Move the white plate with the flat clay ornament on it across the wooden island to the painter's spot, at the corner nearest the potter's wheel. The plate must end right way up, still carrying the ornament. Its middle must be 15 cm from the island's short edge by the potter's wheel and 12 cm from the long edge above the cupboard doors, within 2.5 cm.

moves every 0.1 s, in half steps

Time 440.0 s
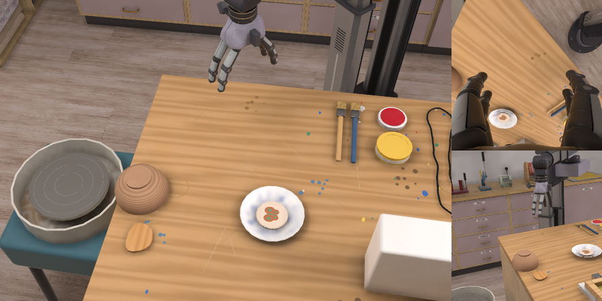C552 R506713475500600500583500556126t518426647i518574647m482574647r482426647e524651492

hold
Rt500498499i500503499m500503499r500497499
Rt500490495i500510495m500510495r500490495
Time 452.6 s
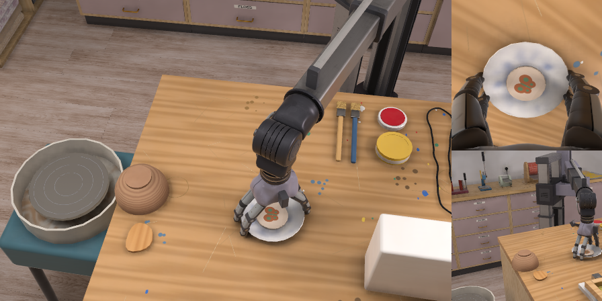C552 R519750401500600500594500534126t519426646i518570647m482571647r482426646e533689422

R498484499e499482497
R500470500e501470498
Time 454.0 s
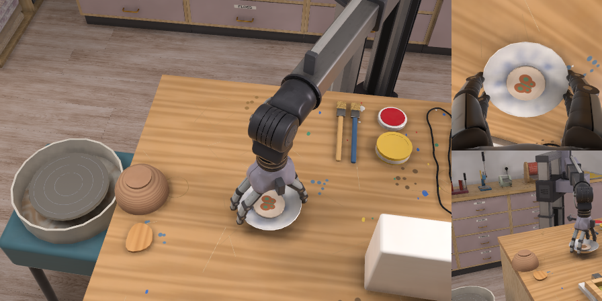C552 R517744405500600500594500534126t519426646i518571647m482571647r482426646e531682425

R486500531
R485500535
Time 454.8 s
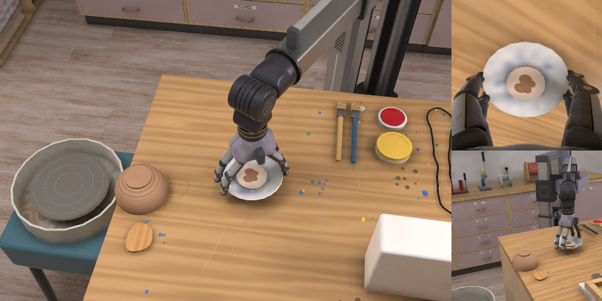C552 R508744424500600499594500534126t519426646i518571647m482571647r482426646e524682443

R473500556
R472500558
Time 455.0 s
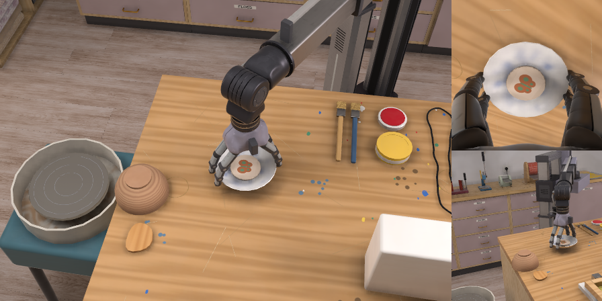C552 R505744430500600499594500534126t519426646i518571647m482571647r482426646e521682448

R474500559502500501500
R473500560
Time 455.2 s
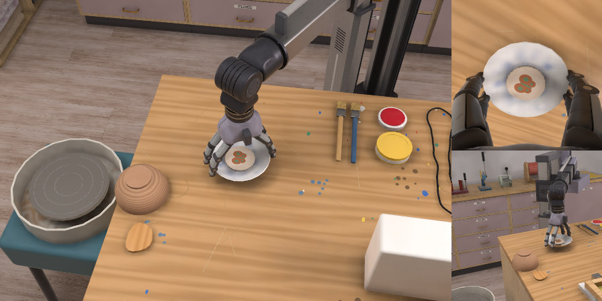C552 R502744437500600500594500534126t519426646i518571647m482571647r482426646e519682454

R473500560
R473500562
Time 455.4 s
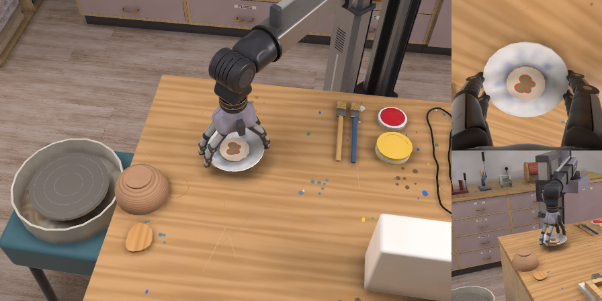C552 R499744444500600500594500534126t519426646i518571647m482571647r482426646e517682460

R473500562
R475500561t498515504i501479505m501478505r501524506
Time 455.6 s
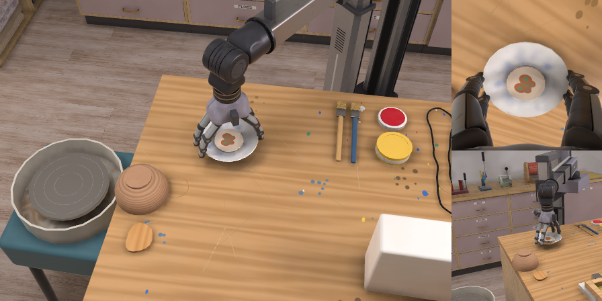C552 R495744451500600500594500534126t519426646i518571647m482571647r482426646e514682467

R477500558
R475500557
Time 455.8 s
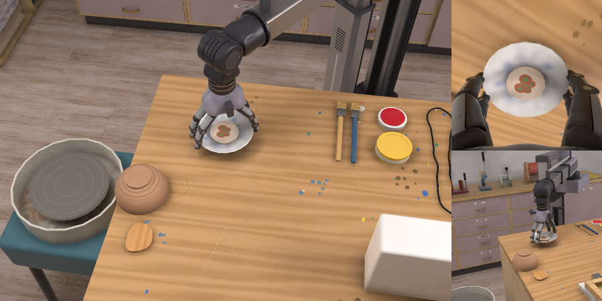C552 R493744457500600500594500534126t518426646i518571647m482571647r482426646e512682472

R475500552
R476500549
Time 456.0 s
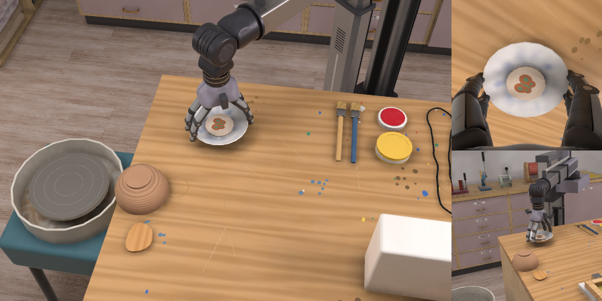C552 R490744463500600500594500534126t518426646i518571647m482571647r482426646e509682478

R479500548
R480500546
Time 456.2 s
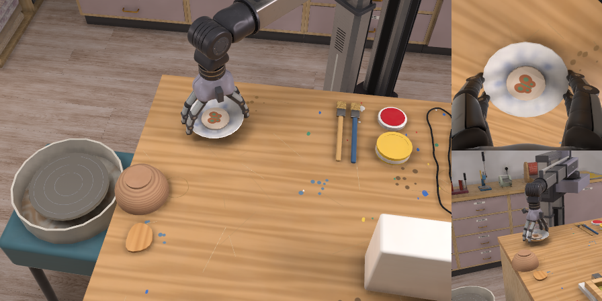C552 R488744468500600500594500534126t518426646i518571647m482571647r482426646e507682483

R482500542
R484500537
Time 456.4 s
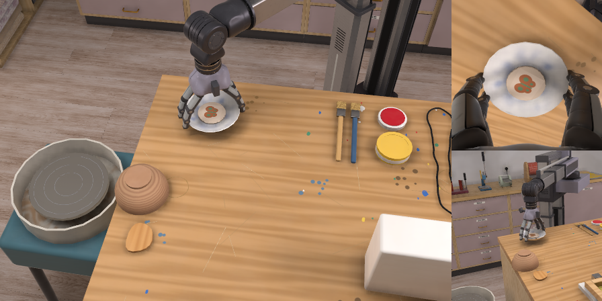C552 R485744472500600500594500534126t518426646i518571647m482571647r482426646e505682487

R486500531
R488500527
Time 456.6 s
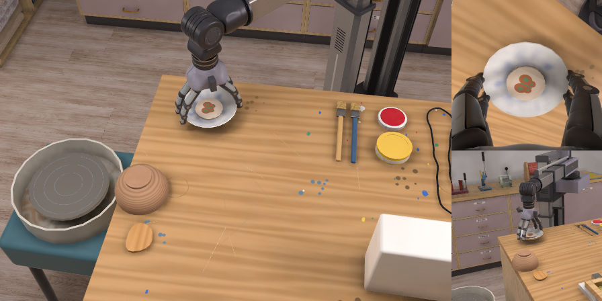C552 R484744475500600500594500534126t518426646i518571647m482571647r482426646e504682490

R490500522
R492500518
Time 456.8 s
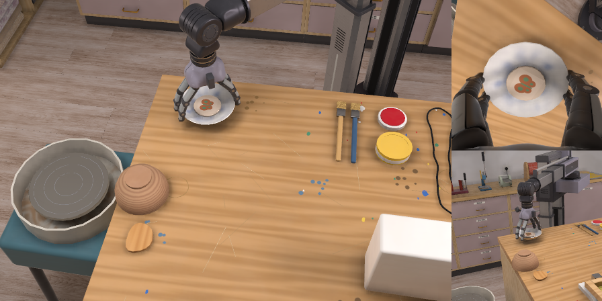C552 R483744478500600500594500534126t518426646i518571647m482571647r482426646e503682492

R494500513
R497500507
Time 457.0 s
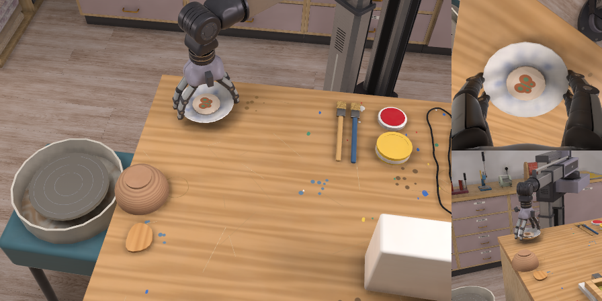C552 R482744479500600500594500534126t518426646i518571647m482571647r482426646e502682494

hold
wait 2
R500502500
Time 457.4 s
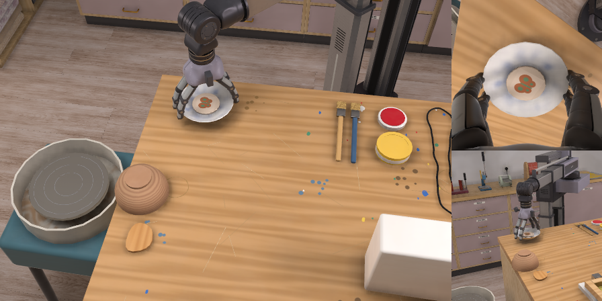C552 R482744479500600500594500534126t518426646i518571647m482571647r482426646e502682494

hold
R500504500
